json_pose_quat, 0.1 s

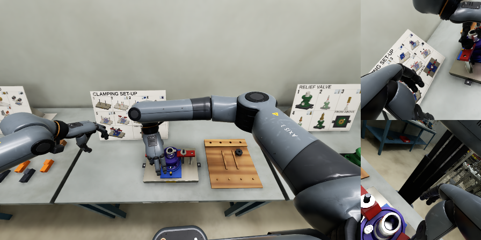R 405 65 154, 0 -1 -100, -99 -14 0, 96, tips 20 -20 118, 29 106 123, 6 107 124, -13 40 67. L 459 321 223, 0 0 -100, -85 53 0, 57, tips 17 -10 124, 27 -84 125, 6 -84 125, -13 -40 67. Base. Head -4 47. Camera 130 -4 689, 68 -4 -73, -6 -100 0
{"right": {"position": [0.405, 0.065, 0.154], "rotation": [0.002, 0.754, -0.657, 0.002], "gripper": 0.096, "thumb": [0.020, -0.020, 0.118], "index": [0.029, 0.106, 0.123], "middle": [0.006, 0.107, 0.124], "ring": [-0.013, 0.040, 0.067]}, "left": {"position": [0.459, 0.321, 0.223], "rotation": [0.000, 0.487, -0.873, 0.000], "gripper": 0.057, "thumb": [0.017, -0.010, 0.124], "index": [0.027, -0.084, 0.125], "middle": [0.006, -0.084, 0.125], "ring": [-0.013, -0.040, 0.067]}, "base": [0.000, 0.000, 0.000], "head": [-0.064, 0.819]}

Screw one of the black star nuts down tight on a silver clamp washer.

{"right": {"position": [0.404, 0.063, 0.154], "rotation": [0.003, 0.754, -0.657, 0.001], "thumb": [0.018, -0.015, 0.120], "index": [0.029, 0.101, 0.124], "middle": [0.006, 0.105, 0.124], "ring": [-0.013, 0.040, 0.066]}, "left": {"thumb": [0.017, -0.009, 0.124]}, "head": [-0.065, 0.819]}
